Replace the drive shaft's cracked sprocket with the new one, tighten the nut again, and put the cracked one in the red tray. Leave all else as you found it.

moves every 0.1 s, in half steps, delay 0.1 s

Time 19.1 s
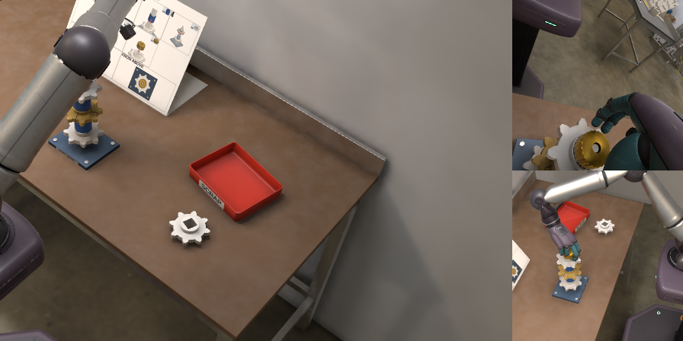C547 R434771564501600499403500475056t515511624i523582625m506582625r490540566l479540559e450696491

R500496497502620501500
R500498497502622501500
R501498498502622501500
R502500497502620501500
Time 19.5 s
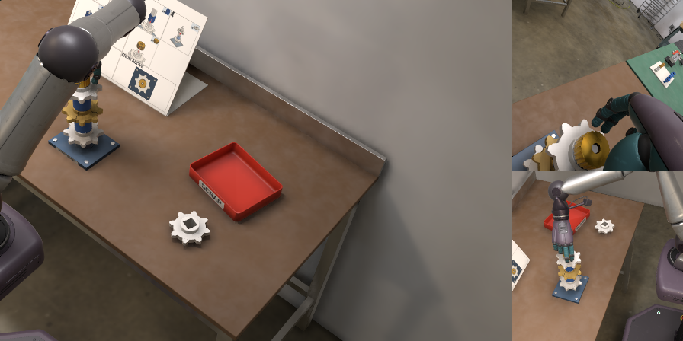C547 R434771564500600499410500543056t515511624i523582625m506582625r490540566l479539560e443685477

R502500497501620498500
R502500497501620498500
R502498497501616498500
R502498497503612500500
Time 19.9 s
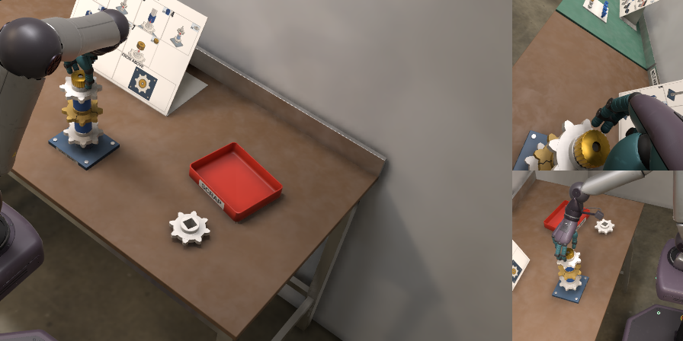C547 R435771564500600499457501590056t515511624i523582625m506582625r490540566l479539560e428677467

R501498496503600500500
R500496497501586498500
R500496497501576498500
R498496499501570498500
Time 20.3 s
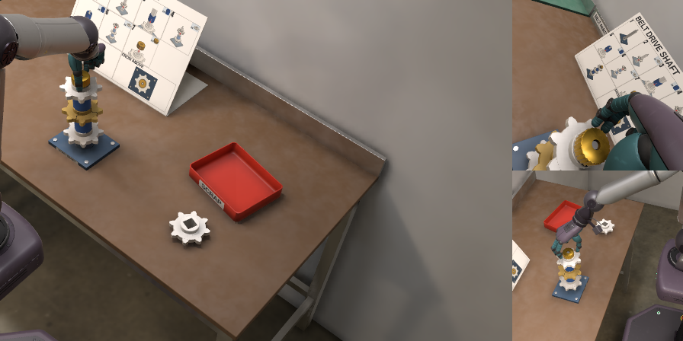C547 R435772564499600499504501600056t515511624i523582625m506582625r490540566l479539560e414673464

R498496499501568498500
R498496499501566498500
R501496498501566498500
R501498498501572498500
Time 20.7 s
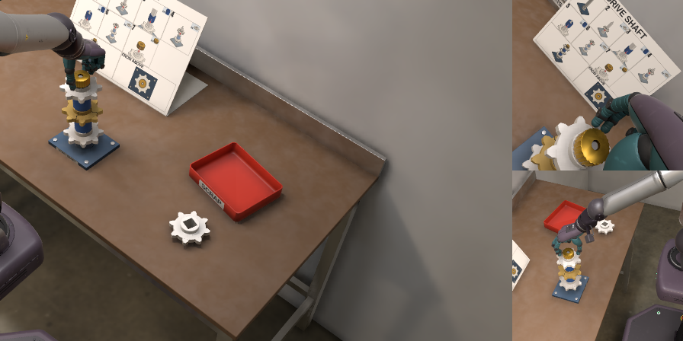C547 R435771564499600499545501589056t515511624i523582625m506582625r490540566l479539560e408673465

R501498498501582498500
R503498500501594498500
R503498500501606498500
R503496500501614498500
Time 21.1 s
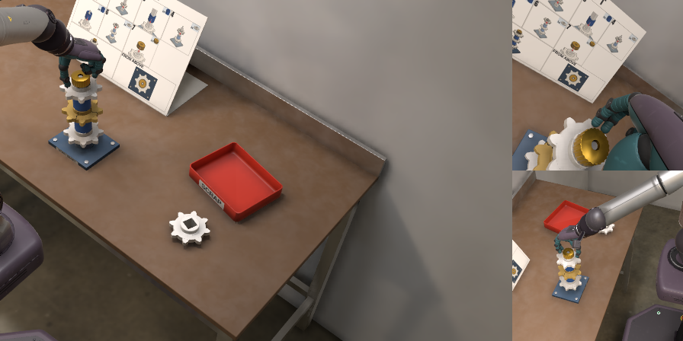C547 R435771564499600500583501556056t515511624i523582625m506582625r490540566l479539560e404674471

R501498498500618497500
R500498497500620497500
R500500497498620499500
R498500496500620500500
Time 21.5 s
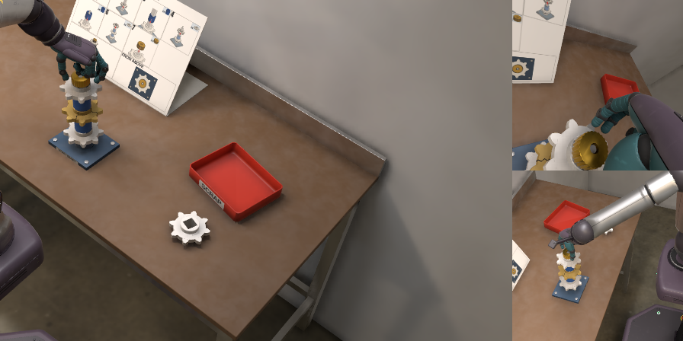C547 R435771564500600501600500500056t515511624i523582625m506582625r490540566l479539560e400678485

R498500496499620502500
R498500496499620502500
R498502496498620503500
R498502496498620503500
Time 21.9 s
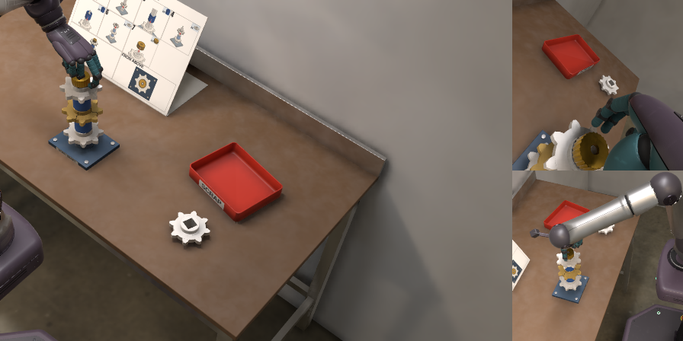C547 R435771564501600501577500437056t515511624i523582625m506582625r490540566l479539560e399686500

R498502496499620502500
R498502496500608503500
R500500497500574503500
R500500497
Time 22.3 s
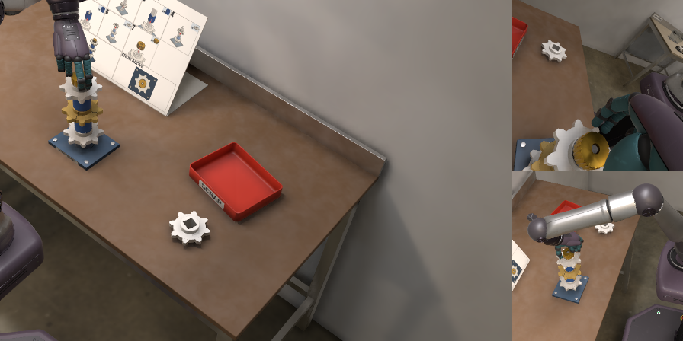C547 R435771564502600500523500403056t515511624i523582625m506582625r490540566l479539560e402694510

hold
Rt500505500i500495500m500495500
hold
Rt500505500i500495500m500495500
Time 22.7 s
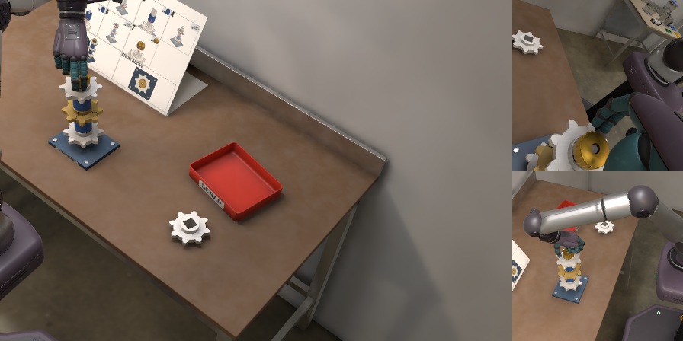C547 R435771564501600500513500401049t515515624i523578625m506579625r490540566l479539560e403695511

Rt500504500i500495500m500495500
Rt500504500i500495500m500495500
Ri500495500m500495500
Rt500499500i500496500m500495500
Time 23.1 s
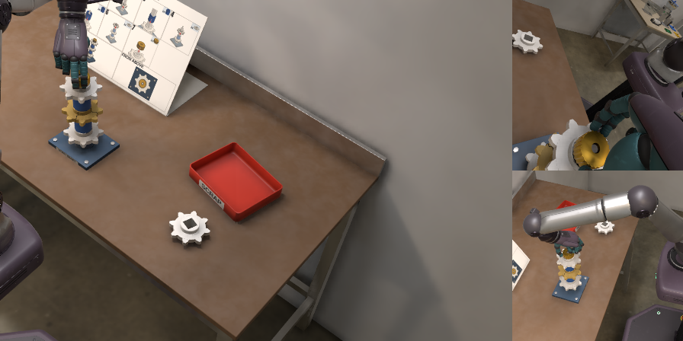C547 R435771564500600500513500401040t515518624i524573625m506572625r490540566l479539560e403695511

Ri500501500m500495500
Rt500509499i500497499m500497499l500501499
Rt501522496i499490498m500491497r500500497l501500498
Rt501524495i499489498m500490496l501500497
Rt501520495i499490498r500500497l501500497
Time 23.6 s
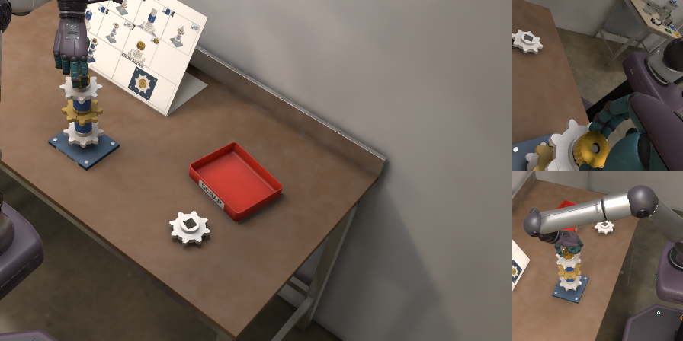C547 R435771564500600500513500401037t515520624i524572625m506571625r490540563l479539557e403695511

Rt502522495i499489498m500489496r500500497
Rr500500497l501500497
Rr500500497
Rt502523494r500500497l500500498
Ri498489497r500501497l500500498
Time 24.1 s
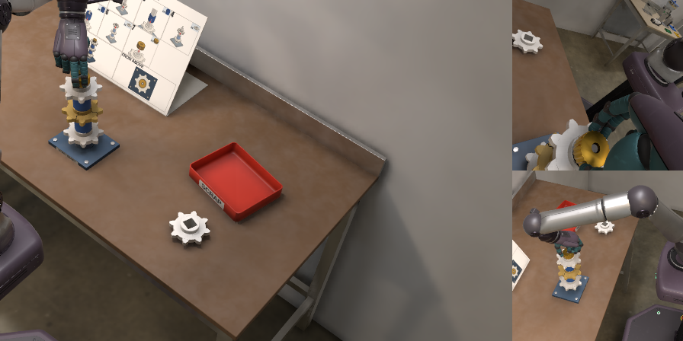C547 R435771564500600500513500401036t515520624i524571625m506571625r490540560l480539554e403695511

hold
Rt502525493i498488497m500488496l500501498
R501498496500482500500r499501498
R500498497500458500500t503526493i498487497
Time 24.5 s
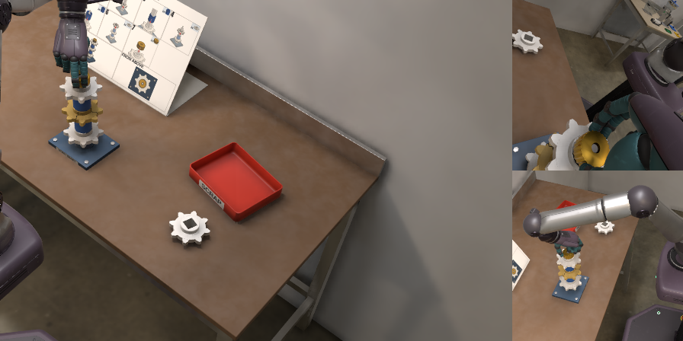C547 R435771564500600500518500402036t515520624i524571625m506571625r490541557l479540552e402694511

R500498497500434500500t502527493m500487496r499501499l500501499
R500498497500424500500t502527492m500487495r500502499
R500498497500420500500t501528492i499486496l500501500
R500498497500420500500t501529491m500487495l500501500
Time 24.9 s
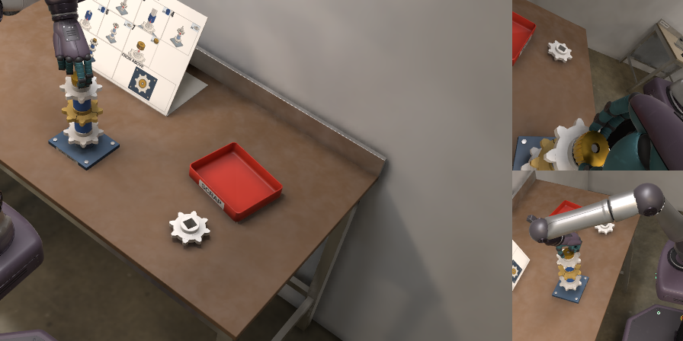C547 R435771564500600500552500414036t516520624i523571625m506571625r490543556l478541551e399690505

R500496497500420500500t502531490i498484496m500485495
R500496497500420500500
R500496497500418500500i498484496
R501496496501418498500t501531490
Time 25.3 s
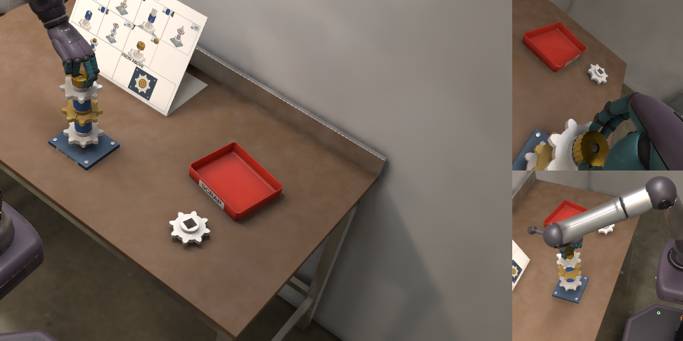C547 R435771564499600500585500447036t517521624i524572625m506571625r490543556l478542551e398684496

R499496494501420498500
R499496494501420498500
R499496494500420500500
R499496494500420500500
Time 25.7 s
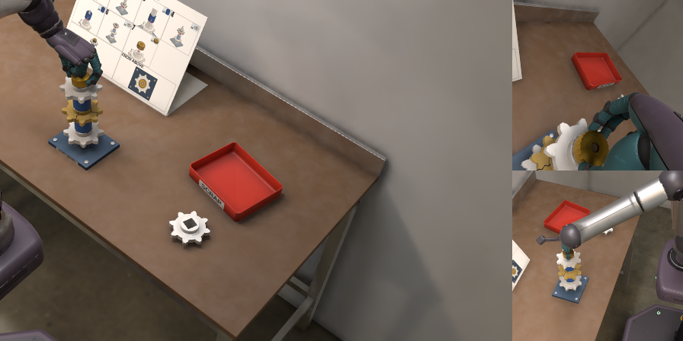C547 R435771564500600500600500491036t517521624i524572625m506571625r490543556l478542551e399678485

R501496496500420500500
R501496496500420500500
R501496496500420500500
R501496496502420501500
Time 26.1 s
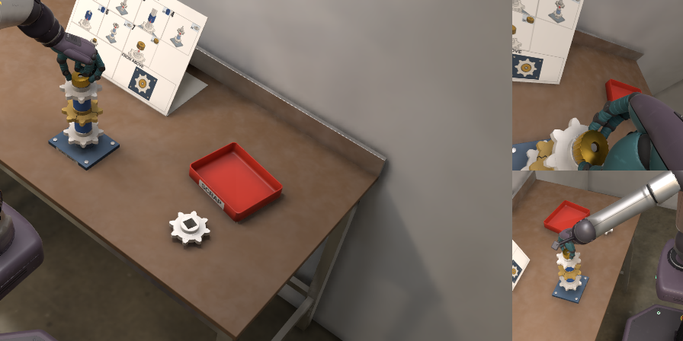C547 R435771564500600499591500542035t517521624i524572625m506571625r490543556l478542551e402675475

R501496496502420501500t499530490
R501496496502420501500
R499498494502422501500
R499498494502424501500
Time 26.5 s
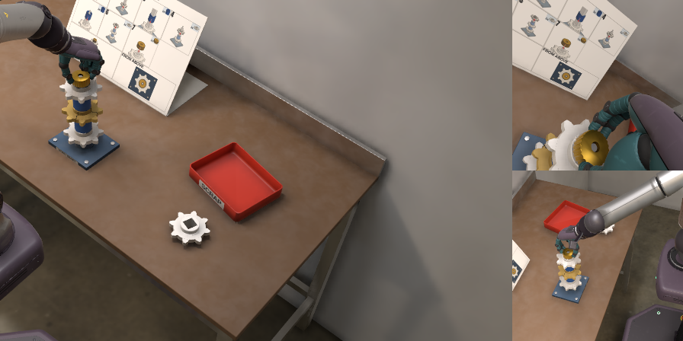C547 R435771564500600499567501574035t516522624i524572625m506572625r490543556l478542551e405673467

R501496496502428501500
R501496496502432501500
R502496497502438501500
R502496497502456501500
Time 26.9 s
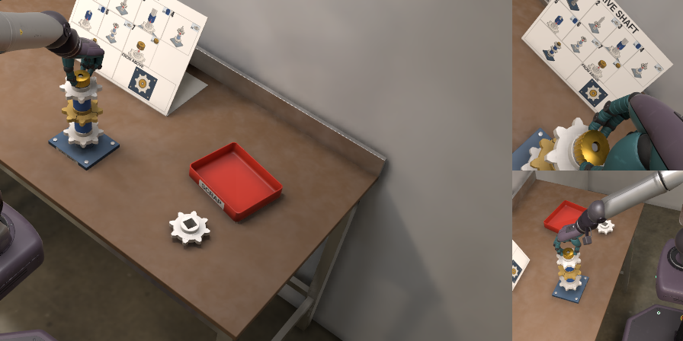C547 R434771564500600500528500596035t515522624i524572625m506572625r490543556l478542551e408673464

hold
hold
hold
hold
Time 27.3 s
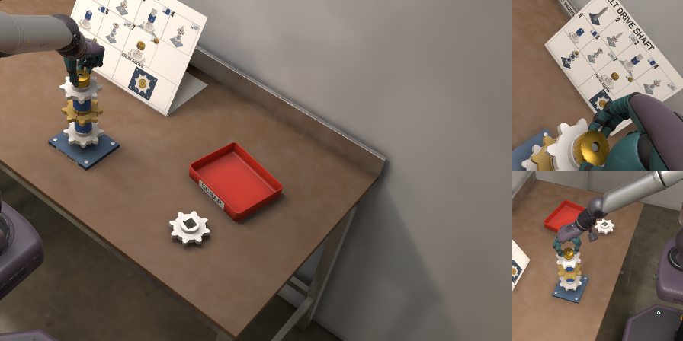C547 R434771564500600500522500598035t515522624i524572625m506572625r490543556l478542551e410673464

hold
R502496497499478502500
R501496496499456502500
R502496497499438502500
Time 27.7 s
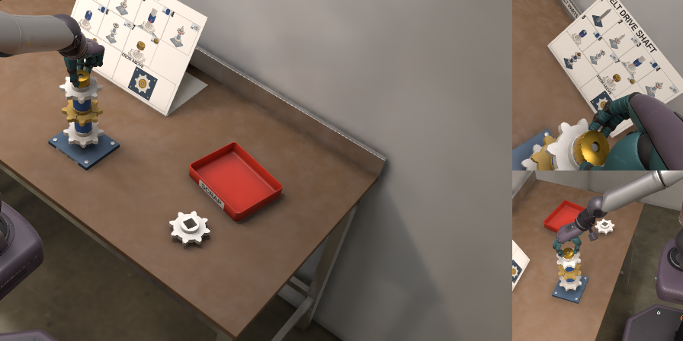C547 R434771564501600500507500600035t515522624i524572625m506572625r490543556l478542551e412673464

R502496497500428503500
R502494497500422503500
R502494497500420503500
R502496497500420503500
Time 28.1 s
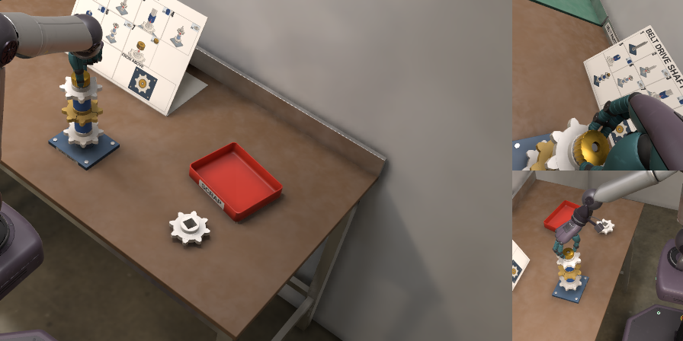C547 R434771564501600500464501593035t515522624i524572625m506572625r490543556l478542551e421675467

R504496495500420503500
R504496495500420503500e576530532
R504494495500420503500
R502494497499420502500t502529491i497483495m500484494
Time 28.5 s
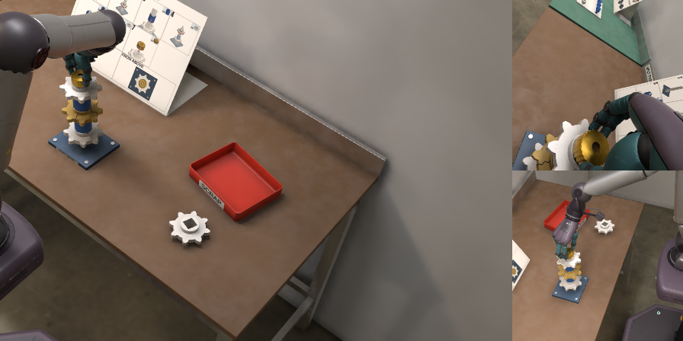C547 R434771564501600500430500572035t515522624i524572625m506572625r490543556l478542551e432679471

R502494497499420502500
R502494497499420502500
R502494497499420502500
R502494497499420502500
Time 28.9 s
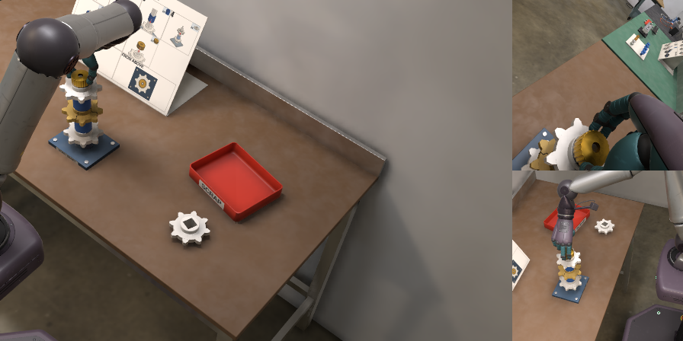C547 R434771564500600500404500528036t515521624i524572625m506572625r490543556l478542551e442686479

R502494497499420502500
R502494497499420502500
R501494496500420500500
R501494496500422500500
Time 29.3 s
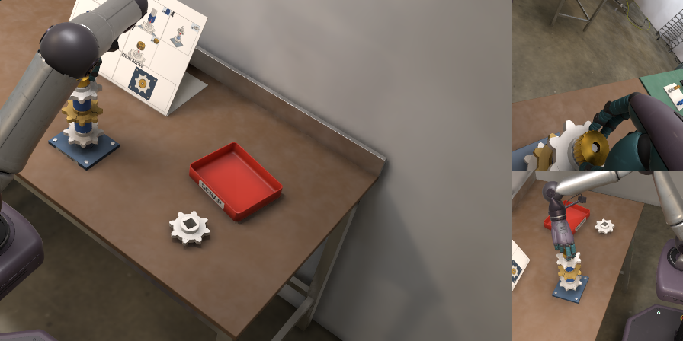C547 R434771564500600500401500487036t515521624i524572625m506572625r490543556l478542551e447693488

R501494496498422499500
R501494496498420499500
R501496496498420499500
R501496496500420500500
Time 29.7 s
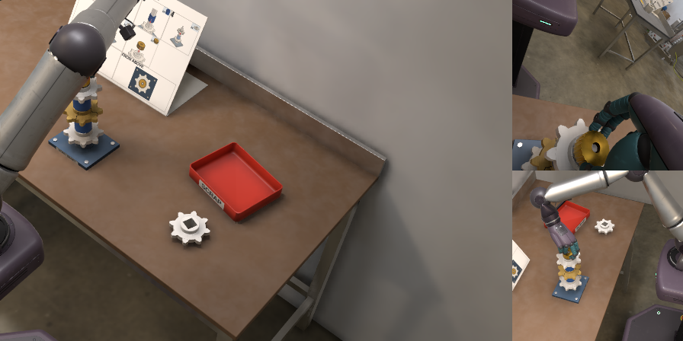C547 R434771564500600500420500440036t515521624i524571625m506572625r490543556l478542551e448699497

R501496496500420500500t503530490
R501494496500420500500
R501494498498422499500
R501494498498440499500
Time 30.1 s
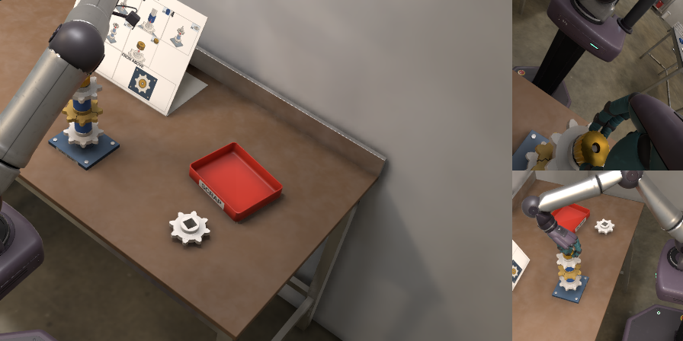C547 R435771564500600500455500411036t515521624i524571625m506571625r490543556l478542551e446703504

R501494496498464499500
R501494496
R501494496500496500500
hold
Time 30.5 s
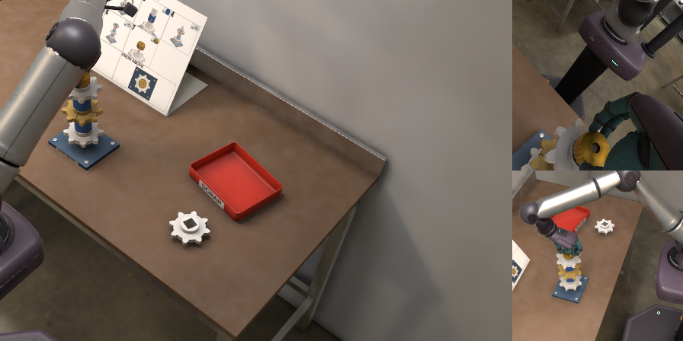C547 R435771564500600500464500407036t515521624i524571625m506571625r490543556l478542551e444703505

hold
R501496496
R501498496t502524494i498487497m500488496
Rt501508499i499496499m500496499
Rt500499500i500501500m500501500
Rt500497500i500503500m500503500
R502500497t500496500i500505500m500505500
Rt500492500i500510500m500510500r500498504l501498502
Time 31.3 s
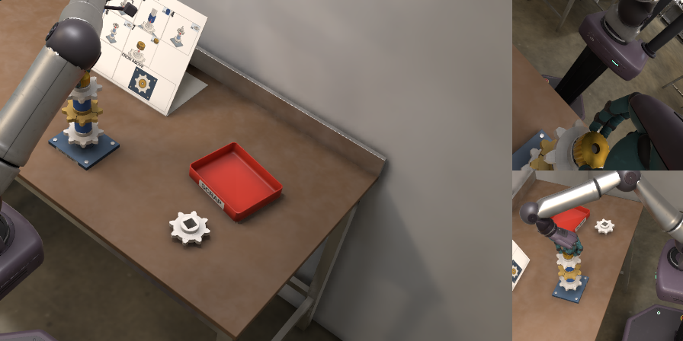C547 R435771564500600500464500407043t515517624i524575625m506574625r490543556l478542551e444703505

Ri500507500m500508500r500499504l501497503
Rt500497500m500504500r500498507l500499504
Rl500499503
R500498497r500500504
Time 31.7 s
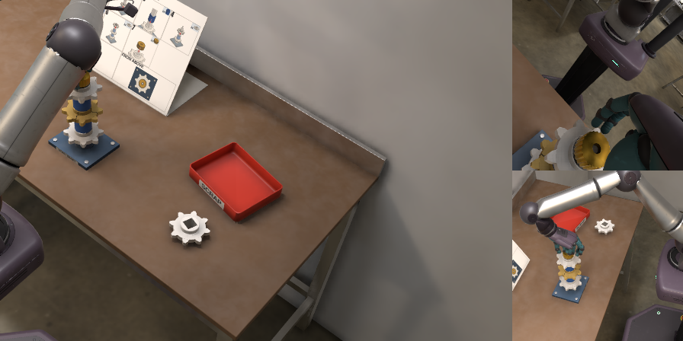C547 R435771564500600500464500407055t515511624i524581625m506582625r490541562l478540555e444703505

R500498497500506500500r500500502l500500502
R500498497500538500500r500500502l501500502
R501498498500574500500
R502498497502602501500r500500502l501500502
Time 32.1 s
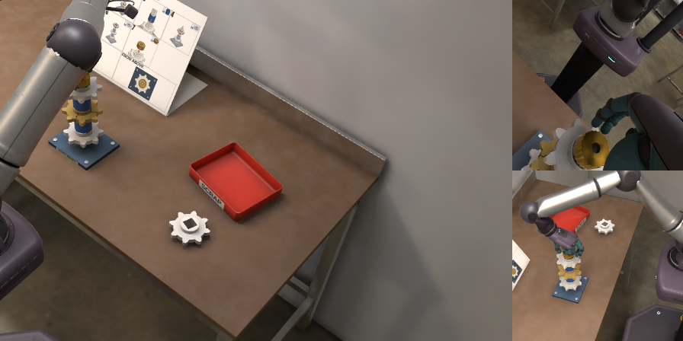C547 R435771564501600500449500414055t515512624i524581625m506581625r490541565l479539557e446703504

R501498498502614501500l500500502
R500498497502618501500
R500496497500618500500
R500496497502618501500
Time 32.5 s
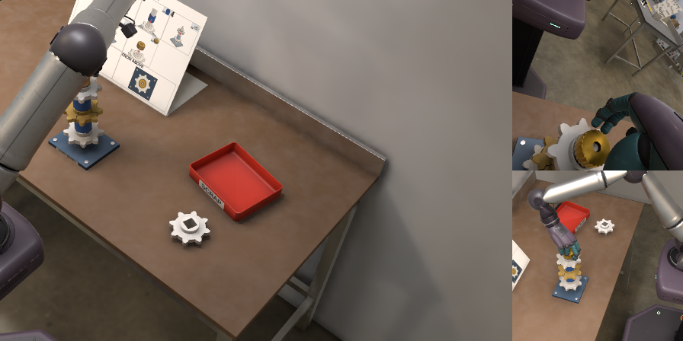C547 R435771564501600500407501463055t515512624i524581625m506581625r490541566l479539559e448697494

R500496497502620501500
R500498497502620501500
R500498497502620501500
R502498497502618501500
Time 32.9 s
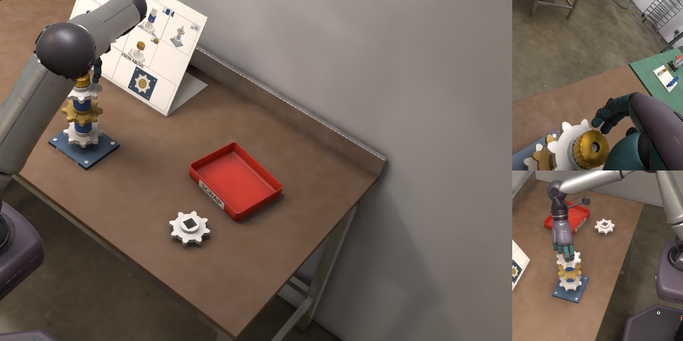C547 R434771564500600499405501530055t515512624i524581625m506581625r490541566l479539559e443687480

R502498497502618501500
R501498496502620501500
R500498497501618498500
R500500497501614498500
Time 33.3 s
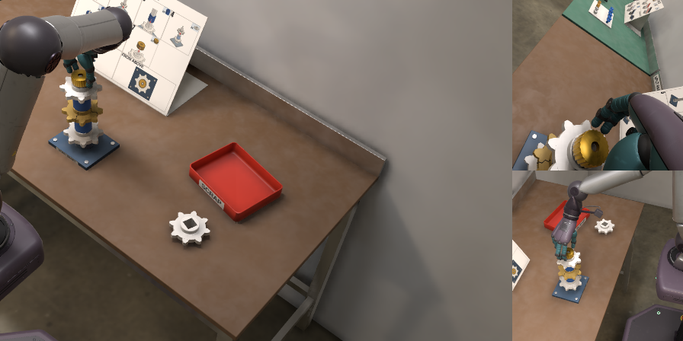C547 R435771564500600499445501584055t515512624i524581625m506581625r490541566l479539559e430678469

R498500496501608498500
R498500496501598498500
R498498496501584498500
R498496499503572500500
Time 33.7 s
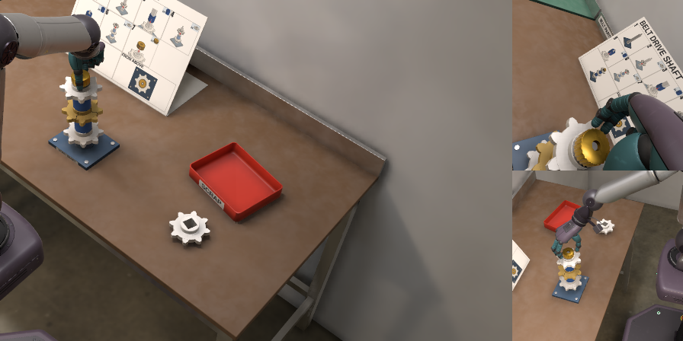C547 R435771564499600499505501600055t515512624i524581625m506581625r490541566l479539559e416674465

R498496499501566498500
R498496499501566498500
R498498499501566498500
R500498500501566498500
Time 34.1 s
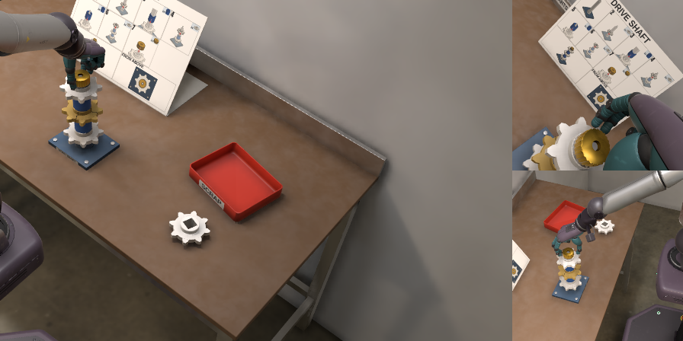C547 R434771564499600499542501591055t515512624i524581625m506581625r490541566l479539559e408673465

R501498498501572498500
R503498500501582498500
R504498498501594498500
R503498500501604498500
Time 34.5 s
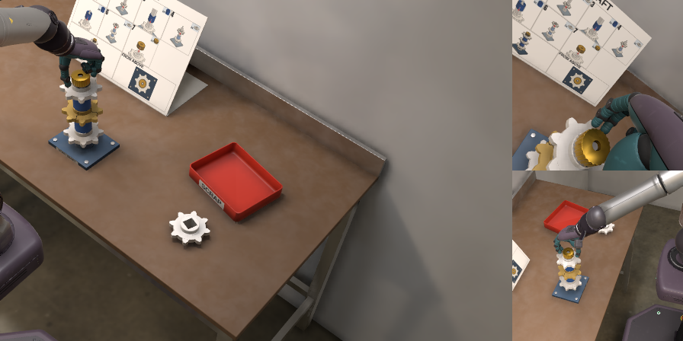C547 R435771564499600499578501562055t515512624i524581625m506581625r490541566l479539559e404673469

R503498500501612498500
R501498498500616497500
R501498496500618497500
R500500497498620499500
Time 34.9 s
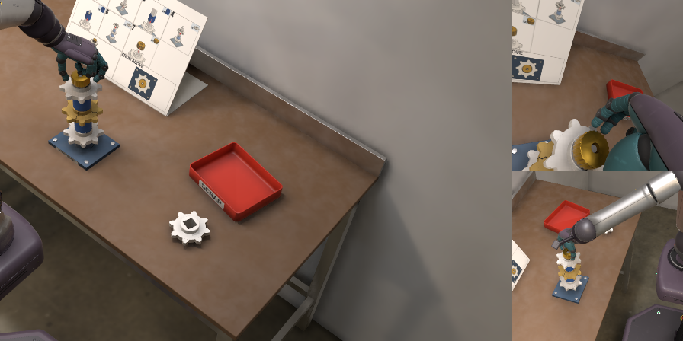C547 R435771564500600501600500501055t515512624i524581625m506581625r490541566l479539559e400677481

R500500497500620500500
R498500496499620502500
R499500494499618502500
R498500493499618502500
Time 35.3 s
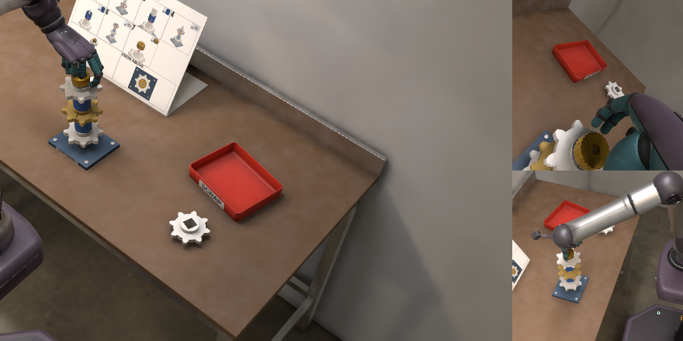C547 R435771564501600501578500437055t515512624i524581625m506581625r490541566l479539559e398684496

R498502496499618502500
R498500496499620504500
R498500496499610504500
R498500496499578504500
